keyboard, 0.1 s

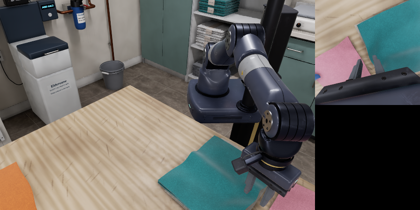R 240 502 342, -1 100 0, -62 -1 78, 33. Camera 584, 0 58 82, 100 -1 0

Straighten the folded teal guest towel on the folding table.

> a2 w4 q2
